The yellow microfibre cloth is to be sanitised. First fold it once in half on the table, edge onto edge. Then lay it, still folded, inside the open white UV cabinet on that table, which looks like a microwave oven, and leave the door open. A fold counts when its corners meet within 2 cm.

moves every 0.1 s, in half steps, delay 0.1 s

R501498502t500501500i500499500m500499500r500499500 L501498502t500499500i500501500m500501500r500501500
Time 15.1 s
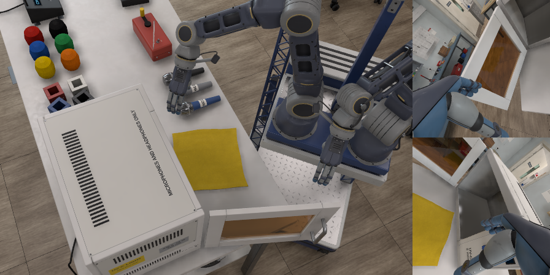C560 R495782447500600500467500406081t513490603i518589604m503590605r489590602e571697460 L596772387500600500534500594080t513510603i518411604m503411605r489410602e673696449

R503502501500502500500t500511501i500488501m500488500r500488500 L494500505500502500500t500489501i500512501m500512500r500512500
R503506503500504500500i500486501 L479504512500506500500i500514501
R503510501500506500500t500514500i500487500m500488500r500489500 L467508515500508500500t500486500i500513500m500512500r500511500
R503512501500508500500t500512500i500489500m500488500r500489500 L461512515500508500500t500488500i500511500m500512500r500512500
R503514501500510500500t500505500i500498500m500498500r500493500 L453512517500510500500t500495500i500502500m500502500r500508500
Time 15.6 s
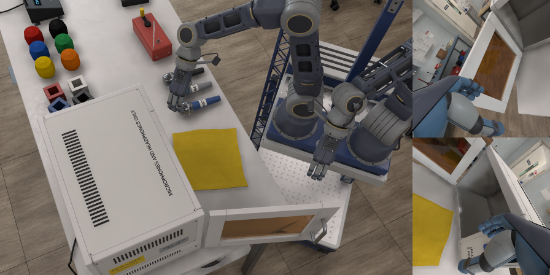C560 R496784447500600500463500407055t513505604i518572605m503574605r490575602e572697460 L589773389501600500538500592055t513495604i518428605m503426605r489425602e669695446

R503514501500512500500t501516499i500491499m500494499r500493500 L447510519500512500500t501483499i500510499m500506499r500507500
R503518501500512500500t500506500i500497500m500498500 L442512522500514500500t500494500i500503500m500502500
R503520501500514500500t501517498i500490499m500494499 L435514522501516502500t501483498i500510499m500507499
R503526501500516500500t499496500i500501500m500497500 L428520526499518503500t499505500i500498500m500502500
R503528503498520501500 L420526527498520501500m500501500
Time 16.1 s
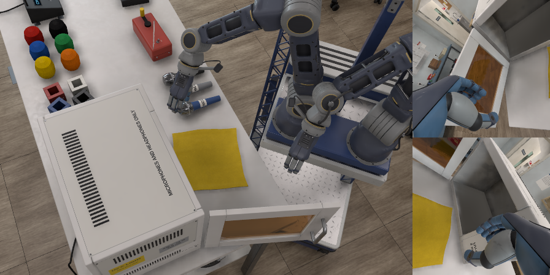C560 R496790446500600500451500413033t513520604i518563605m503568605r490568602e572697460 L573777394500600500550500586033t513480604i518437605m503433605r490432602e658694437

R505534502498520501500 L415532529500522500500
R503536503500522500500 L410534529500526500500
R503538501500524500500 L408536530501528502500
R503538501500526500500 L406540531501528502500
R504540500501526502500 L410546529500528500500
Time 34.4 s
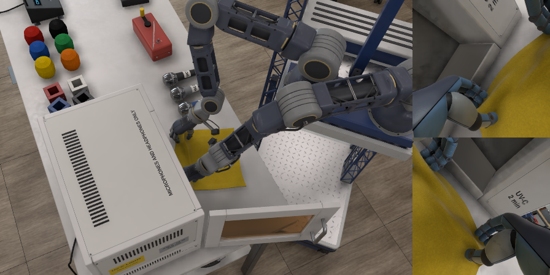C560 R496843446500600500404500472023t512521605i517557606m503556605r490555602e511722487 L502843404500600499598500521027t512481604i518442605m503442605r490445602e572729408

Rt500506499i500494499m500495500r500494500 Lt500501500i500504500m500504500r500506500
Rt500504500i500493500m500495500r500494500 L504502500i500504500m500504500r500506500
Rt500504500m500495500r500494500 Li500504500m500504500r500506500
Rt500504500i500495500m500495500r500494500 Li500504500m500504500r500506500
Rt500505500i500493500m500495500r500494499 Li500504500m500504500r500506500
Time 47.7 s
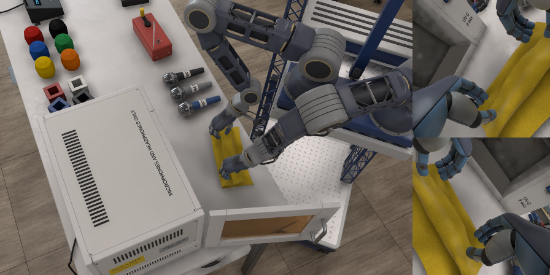C560 R531837448507600503408508461018t513524604i517555605m503554605r490554602e510723484 L538837411508600500599492508018t513476604i518445605m503445605r489446602e580711395

R492510497503508497500t500501500i500499500m500499500 L491510500t500497499i500503499m500501499
R500524500t500507498i500496499m500497499 L500522500t501490497i500507498m500504499
R503526501t499497501i500501501m500501501 L503522503t499505502i500497501m500500501
R501518502i500502500m500501500 L502514504t499505502
R501508502 L502508504
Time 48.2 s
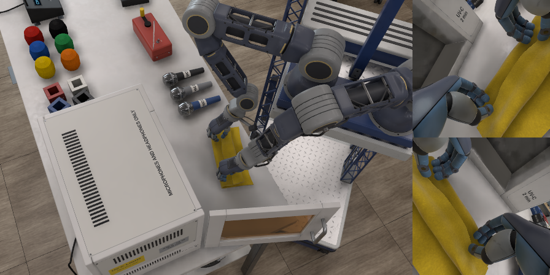C560 R530842447509600504407510465013t513527604i517552605m503553605r490554602e509727482 L537842411510599501599490507011t513472604i518448605m503447605r489446602e579715396

Lt500504501
Ri501502501m500501501
Rt500497501 L503498501m500499500
Lt500504500i500498501
R503500503t500497501i500502501m500502501 L503500501
R503502503 L503500501499500503500
Rt499497501 L503500501
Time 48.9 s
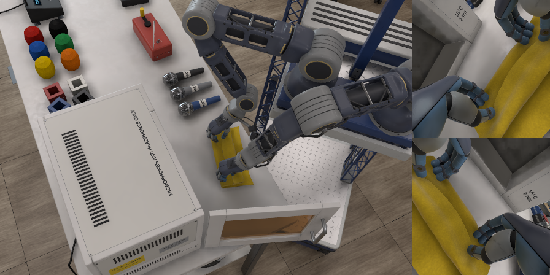C560 R530842447509600504407510465014t513526604i518553605m503553605r490554602e509728482 L537842411510600500599490507015t513475604i518447606m503447605r489446602e579716396

Lt499503501
Rt499496501m500502501 Li500498500
Ri500503500 Lt499502501
Rt499491500i500508500m500508501r500505500 Lt500508500i500492499m500492500r500494500
R503500503498500505500t499480499i500519499m501518500r500513500 L503500501500500504500t500518499i500481499m500483500r500490500
R503500503497500508500t499478498i500521499m501520499r500513500 L503500503501500506500t500520499i500480499m500480500r500490500
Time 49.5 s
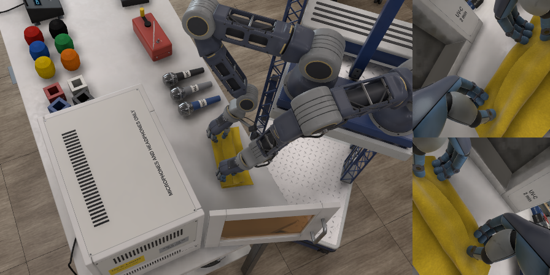C560 R530842447508600503407508465026t512520605i518559605m504558605r490559602e509728482 L537842411508600500599492507028t513481604i518440605m503440605r489441602e579716395

Rt500480498i500518499m500519499r500510500 L503500503500498504500t500518499i500483499m500483499r500491500
Rt500487499i500511499m500513499r500504500
Rt500495500i500503500m500505500r500498500 Lt500502500i500498500m500496500r500501500
Rt501515501i500489501m500494501r500496500 Lt500484500i500510501m500505501
Rt501528498i500482500m500489500 Lt501472497i500517500m500510500
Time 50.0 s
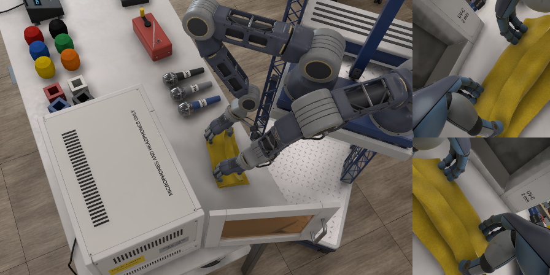C560 R530842447505600502407506465056t512504604i518574605m504573604r490566602e509730483 L537842411506600500599494508054t513493604i518427604m503427604r489434602e579717394

Rt502530496i500481499m500489500 Lt502471495i500518499m500511499r500501500
Rt502522495i500485498m500491499r500496500 Lt502479495i500514498m500510499r500503500
Rt501509498m500492500r500492500 Lt501493499i500508499m500507500r500507500
Rt500502500i500494499m500493500r500491500 L501498502t500499501m500506501r500508500
Rt499498501i500497500r500492500 Lt499502502i500503501r500507500
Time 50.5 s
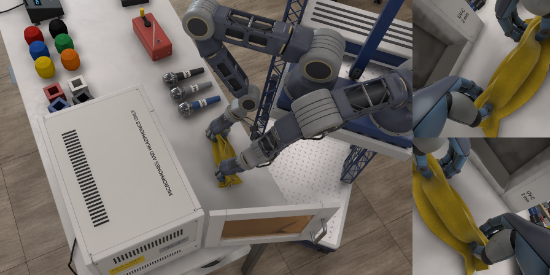C560 R530842447505600502407506465013t514531601i518555604m504558604r490558602e509730483 L537842411506600500599494508013t514469601i518444604m503441604r489441602e579717394

Rt499497501r500494500 Lt499504501r500505500
Rt499496502i500499501m499499501 Lt499504501i500502500r500504500
Rt499496502 Lt499503501i500501500m500502500r500504500
Rt499497501r500498500 Lt499503501m500501500
Rm500498500r500497500
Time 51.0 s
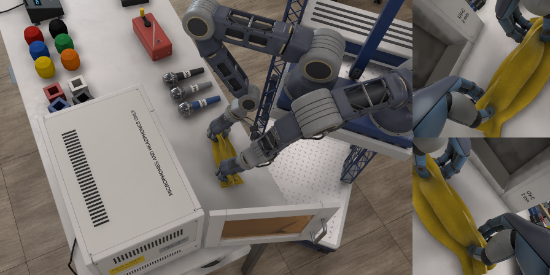C560 R530842447505600502407506465017t513525604i518554605m503556605r490552602e509730483 L537842411506600500599494508017t513474603i518445605m503444605r489448602e579717395

hold
R503500503499500503500t499496501i500503501m500502501r500501501 L503500501499500503500t500505501i500497501m500497501r500497501
R503500503498500505500t499484503i500515503m500515503r499517503 L504500500501502506500t499517503i500485503m500485503r500485503
R503500503496502506500t499470501i500528501m500529502r500532501 L504500500501500506500t500530501i500471501m500474502r500471502
R503502503t500469498i500530498m500526501r500532498 Lt500531499i500470498m500472500r500468499
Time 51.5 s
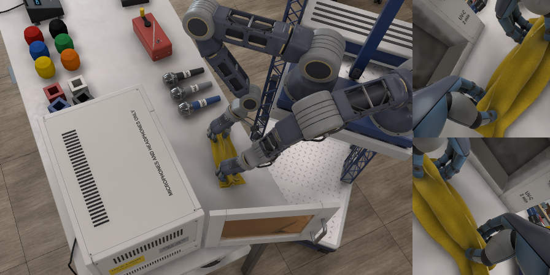C560 R530842447502600501406503465044t512511607i517567608m503568607r489566605e509731484 L537842411503600500600497508045t512489606i518431608m503430607r489434605e580718393

R503504503501500502500t501475495i500526495m500526497r501527495 Lt500526495i500476494m500477497r500477497
R501502502i500518494m500519496r501519495 Lt500517495i500484494m500483496r501483496
Rt500496499i500512495m500514496r500507498 Lt500504499i500490496m500489497r500494498
Rt500501501i500502499m500508497r500499501 Lt500498501i500495498r500499499
Ri500495502m500503498 Li500502500r500502500
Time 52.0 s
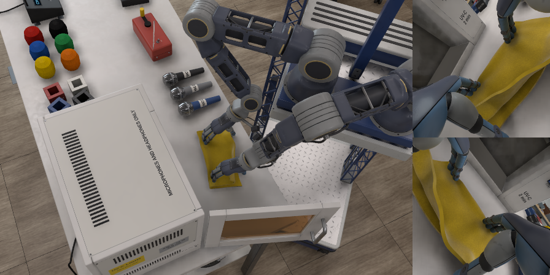C560 R530843447502600501406502465081t513487603i517596601m503597603r490593601e509732484 L537842411502600500600498508080t513513602i518406602m503404603r489409602e580718393

Rm500499500r500497501 Li500505502m500501500
Ri500495502m500497501 Lm500502501
Rm500496501 Lm500503501
Rm500495502 Lm500504501
Ri501498501m500495502 Lm500505501
Rm500495502
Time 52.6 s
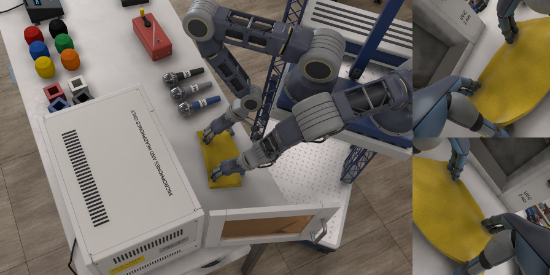C560 R530842447502600501406502465081t513489603i517590604m503593604r490590602e509732484 L537842411502600500600498508080t513511603i517410604m503406604r490410602e580718393

Lm500504501
Rm500496501
Lm500503501
Rm500497501 Lm500503501
Rm500497501
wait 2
Ri500500499
Ri500501499
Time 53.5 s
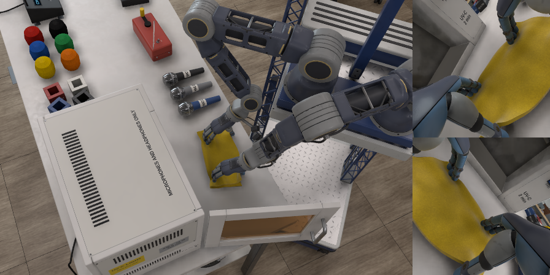C560 R530842447501600501406502465081t513489603i518588605m503589606r490590602e509732484 L537842411502600500600498508080t513511603i517411604m503411605r490410602e580718393

Rm500498500
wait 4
Ri499499500m500499500
Ri499498501
Li501501500m500501500
Ri500500501
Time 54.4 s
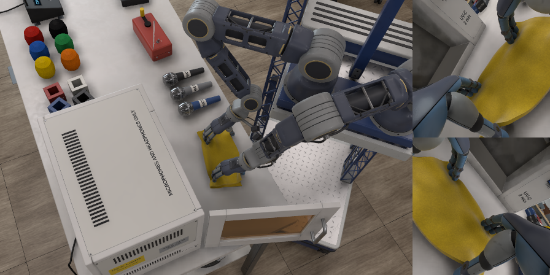C560 R530842447501600501406502465081t513489603i517588604m503589605r490590602e509732484 L537842411502600500600498508080t513511603i517411604m503411605r490410602e580718393

hold
L503498501
R505494502499498498500i501501499 L505494502i500499500
R510490502499494498500 L510488502
R515490504500494500500m500500501 L514488502
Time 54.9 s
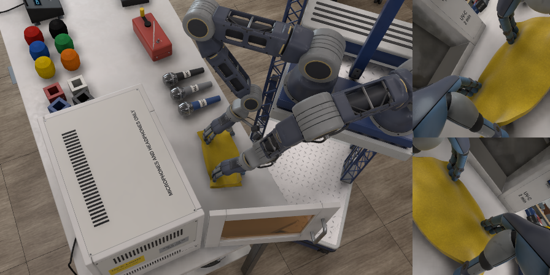C560 R530842447502600501407502464081t513489603i518588604m503589605r490590602e509731484 L538842411502600500600498508080t513511603i518411604m503411605r490410602e580717392

R520490504500494500500i500501500m500501500 L519488503m500499500
R517484503500494500500 L516484502m500499500
R510478502500494500500e503480507 L510480502
R503474501500494500500 L502478504
R495474502498494501500 L496478502
